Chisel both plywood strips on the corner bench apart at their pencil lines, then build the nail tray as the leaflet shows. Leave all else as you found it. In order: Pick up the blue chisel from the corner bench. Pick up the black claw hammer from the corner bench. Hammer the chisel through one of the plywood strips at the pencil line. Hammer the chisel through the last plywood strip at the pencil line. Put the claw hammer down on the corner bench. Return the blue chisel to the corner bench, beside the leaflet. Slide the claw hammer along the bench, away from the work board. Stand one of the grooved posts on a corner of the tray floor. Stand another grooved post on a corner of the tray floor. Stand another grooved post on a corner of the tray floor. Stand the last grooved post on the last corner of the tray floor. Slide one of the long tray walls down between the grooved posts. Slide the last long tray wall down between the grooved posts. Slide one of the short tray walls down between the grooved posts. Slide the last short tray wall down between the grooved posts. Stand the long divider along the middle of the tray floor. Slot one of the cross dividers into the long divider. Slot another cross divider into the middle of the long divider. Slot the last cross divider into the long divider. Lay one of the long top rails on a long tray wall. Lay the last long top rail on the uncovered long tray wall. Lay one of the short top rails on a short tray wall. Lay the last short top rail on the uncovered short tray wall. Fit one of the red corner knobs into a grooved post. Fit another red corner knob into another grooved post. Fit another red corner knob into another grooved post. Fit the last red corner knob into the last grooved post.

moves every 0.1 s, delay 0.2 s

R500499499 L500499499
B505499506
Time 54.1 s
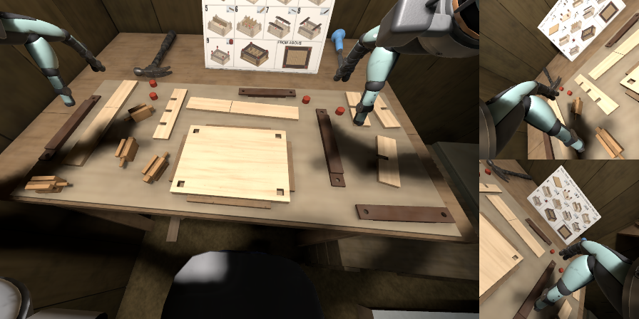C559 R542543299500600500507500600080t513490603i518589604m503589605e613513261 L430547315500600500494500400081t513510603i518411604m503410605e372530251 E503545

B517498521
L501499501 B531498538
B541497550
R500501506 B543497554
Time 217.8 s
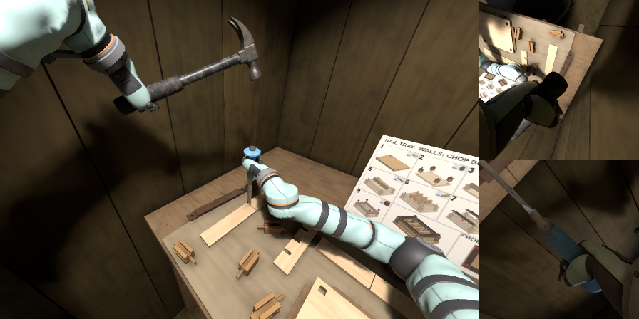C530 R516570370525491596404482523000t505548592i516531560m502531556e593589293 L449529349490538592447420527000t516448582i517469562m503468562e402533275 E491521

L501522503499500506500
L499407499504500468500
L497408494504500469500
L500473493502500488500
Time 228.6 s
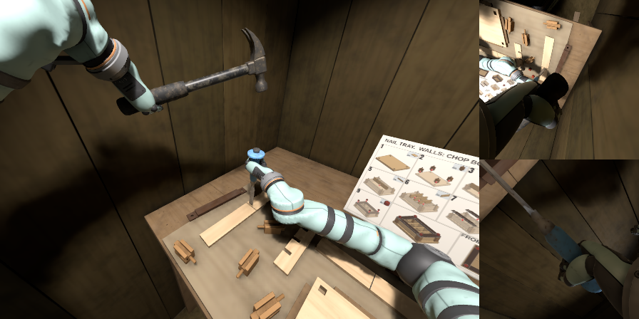C530 R519570367525490596405480523000t505548592i516532559m502531556e596590289 L451524347488527596444419516000t516448582i517469562m503467563e400533273 E491521

hold
L501496499
L501507498500501499500
L503568498498500520500
L503611498496500535500e499541511
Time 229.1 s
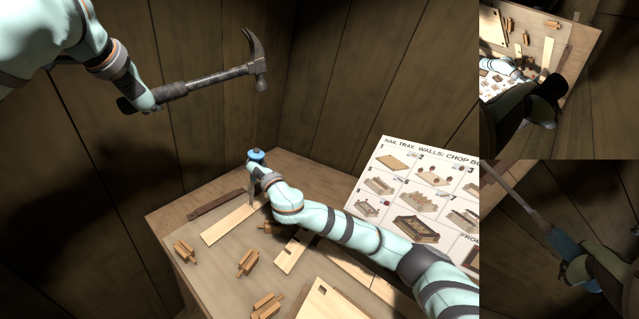C530 R519570367525490596405480523000t505548592i516532559m502531556e596590289 L451524347488527596444418516000t516448582i517469562m503467563e400534273 E491521

L501521500499500504500e501511504
L499407500503500467500e504471495
L498408496503500468500
L500472494502501487500
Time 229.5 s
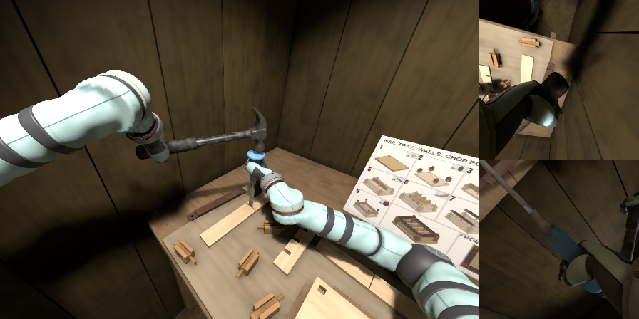C530 R519571367525490596405480523000t505548592i516532559m502531556e596590289 L451540348484526595460410517000t515448582i517469562m503466563e400537273 E491521

L501565499498501519500
L502613502495500536500
Rt511518488m503503497 L501520502499500505500
Rm503503496 L499407500503500468500
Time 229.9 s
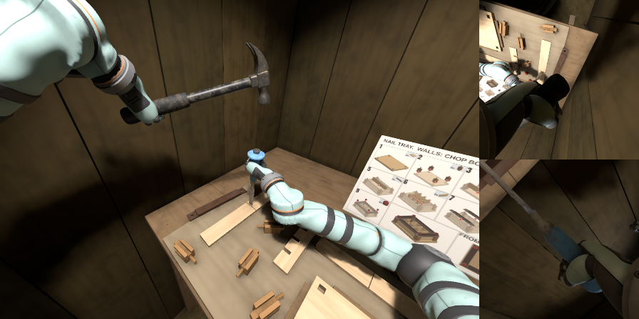C530 R519570367525489596405480523000t506549592i516532559m502531556e596590290 L451544347483525595463409518000t516448582i517469562m503468563e399543275 E491521

Rt510519487m504502495 L498407495503500469500
Rt507519485m504501493 L500472493502500487500
L502565499498500518500
Rm504501492 L503613503495500536500e500541512
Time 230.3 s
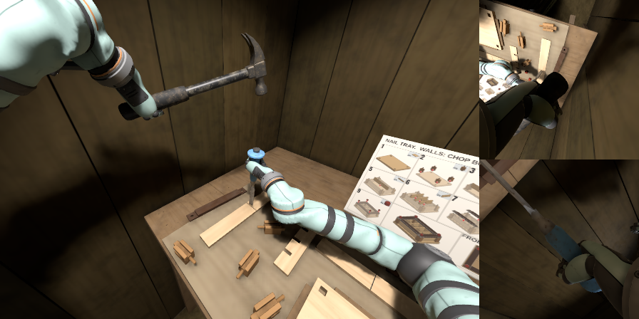C530 R519570367525490596405480523000t512552592i517532560m504532557e596590290 L451524347488526596444419515000t516448582i517469562m503469562e399534273 E491521

L500521503499500506500e503509505
L498408500503500468500e504471495
L498408495503501468500
L500471493502501487500
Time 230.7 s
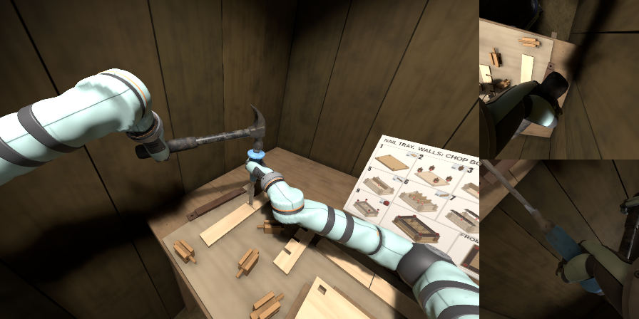C531 R519570367525490596405480523000t513552591i517533560m506531557e596590289 L451540348483526595460410517000t515448582i517469562m503466564e400537273 E491521

L501565499498500519500
L502614503496500536500
L501522503499500505500
L499407499503500468500
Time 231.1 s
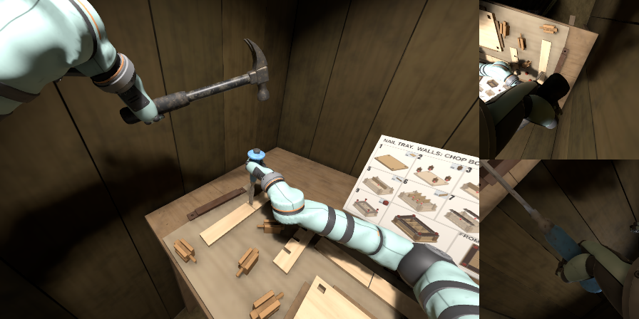C530 R519570367525489596405481522000t513552591i517533560m506531556e596590290 L451550348481524595469406518000t516448582i517469562m503468563e399543275 E491521

L498408494503500469500
L500472493502501487500
L501565500498501519500
L502613504495500536500
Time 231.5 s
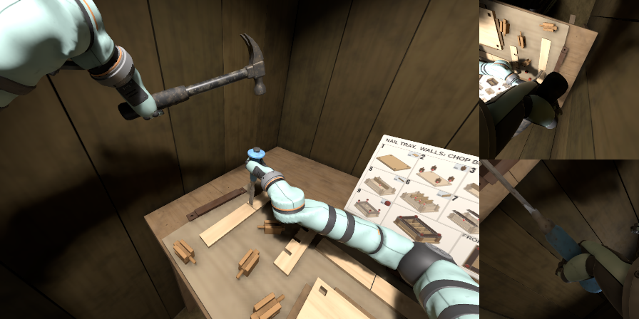C530 R519570367525490596405481523000t513552591i517533560m506531556e596590290 L451523347488526596443419515000t516448582i517469562m503469562e399534273 E491521

L500522503499499505500e502508504
L498408499503500468500e504472495
L498408494503501469500e505471495
L500472493502501487500e501495500
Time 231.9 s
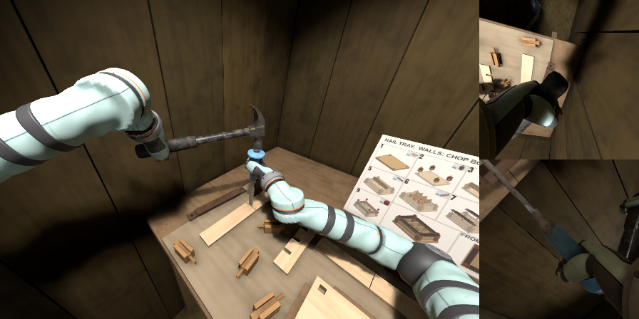C531 R519570367525490596405481523000t513552591i517533560m507531556e596589289 L451540348484526595459410517000t515448582i517469562m503466564e400536273 E491521

Re498504499 L501566499498500519500e497526506
L502614504496500537500e499541511
L501521503499500505500e501508503
L499408499503500467500e505471496
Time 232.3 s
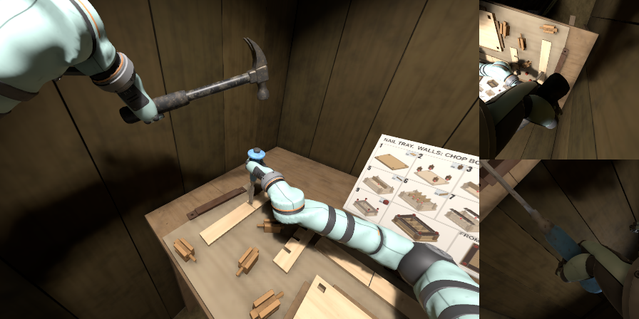C530 R519571367525489596404481522000t513552591i517533560m507531556e596590290 L451550348481524595470406518000t516448582i517469562m503468563e399543275 E491521

L498407494503500469500e506468495
L499472493502500488500e500492498
L501566499498501519500e494528505
L502614503496501536500
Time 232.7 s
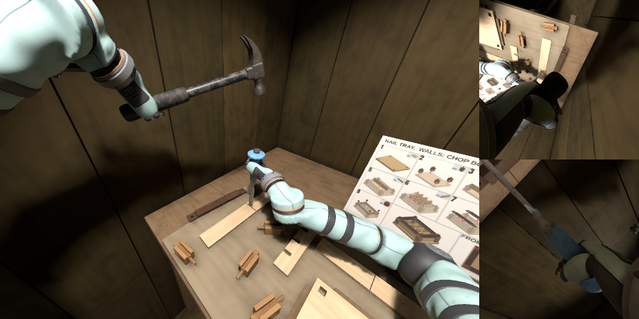C530 R519571367525489596404481522000t513552591i517533560m507531556e596590290 L451525347488526596444418516000t516448582i517469562m503469562e400534274 E491521

L500521503499500505500m500501495
L499407499503500467500
L498407494503500468500
L500471493502500487500
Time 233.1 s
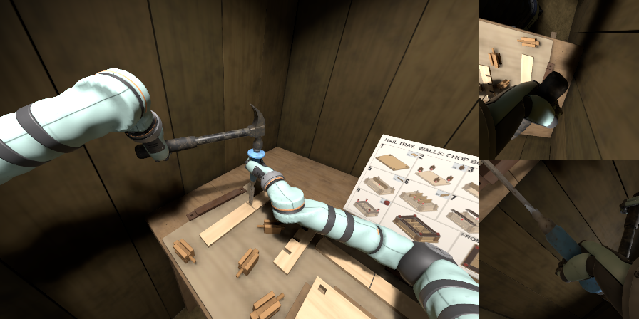C531 R519570367525490596405481523000t513552591i517533560m507531556e596589289 L451540347484526595460410518000t515448582i517469562m503466564e400536272 E491521

L502565499498500519500
L502613503496500537500
L500521503499500506500
L498407500503500467500
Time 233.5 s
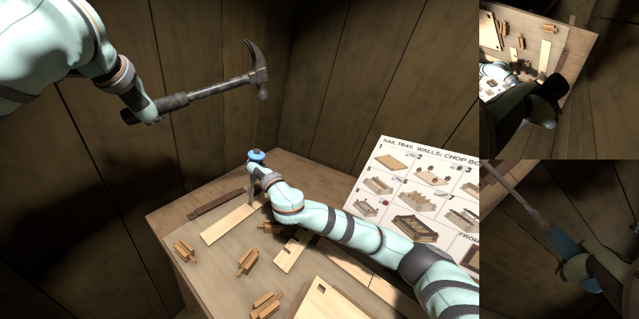C530 R519570367525489596404481522000t513552591i517533560m507531556e596590291 L451543348483525595463409517000t516448582i517469562m503468563e399543276 E491521

L498407494503501468500
L500471493502501487500
L501565499498500519500e498527508
L502612503496500537500e501542513
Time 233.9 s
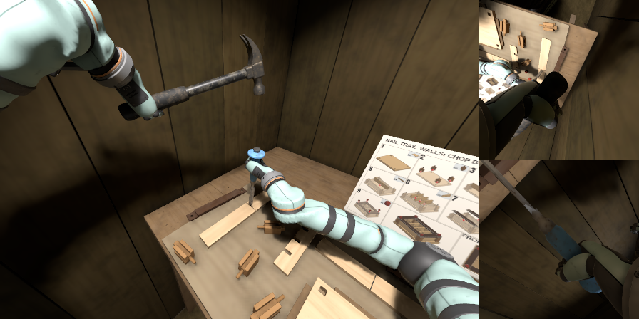C530 R519570367525490596404481522000t513552591i518533560m507531556e596589290 L451524347489526596443419516000t516448582i517469562m503469563e399534272 E491521

L500521503499500505500
L499408499503500467500
L498407494503500469500
L500471493502501488500
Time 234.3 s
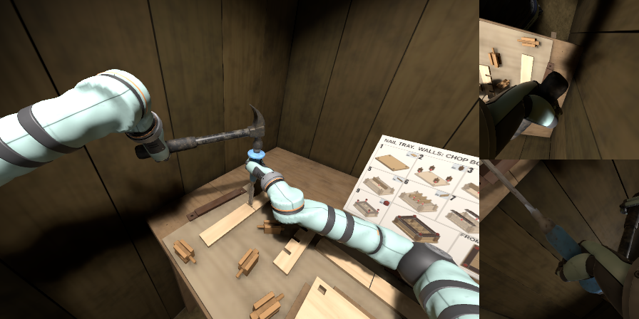C531 R519570367525490596405481523000t513552591i518533560m507531556e596589289 L451540348484526595459410517000t515448582i517469562m503466564e400537273 E491521

L502565500498501519500
L502613503496500536500
L500521503499499505500
L498407500503500467500
